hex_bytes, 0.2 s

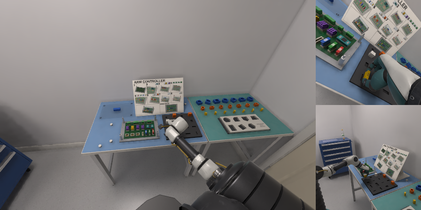R 95 708 534, 0 100 0, -11 0 99, 12, tips 15 27 124, 15 64 125, 7 45 63, -10 43 56, -22 42 51. Base. Head -36 40. Camera 761, 0 65 76, 100 -1 0

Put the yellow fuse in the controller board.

852861747800800800FFF800800800800800800800800800800800800800800800800800800800800
